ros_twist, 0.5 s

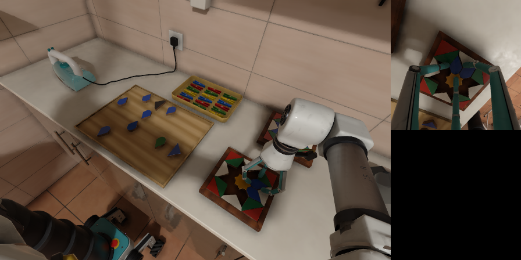R 484 -488 47, 0 0 -100, -100 1 0, 41, tips 0 -26 200, 24 13 200, -23 14 200. Base. Camera 144 -430 598, 56 31 -76, 54 -84 5

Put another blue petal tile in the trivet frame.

twist: {linear: {x: 0.000, y: 0.009, z: 0.014}, angular: {x: 0.00, y: 0.00, z: 0.01}}
gripper: {position: 0.046}
thumb: {thumb_x: 0.000, thumb_y: -0.004, thumb_z: 0.000}
index: {index_x: 0.003, index_y: 0.003, index_z: 0.000}
middle: {middle_x: -0.004, middle_y: 0.002, middle_z: 0.000}
cmd_vel: {linear: {x: 0.000, y: 0.000}, angular: {z: 0.000}}
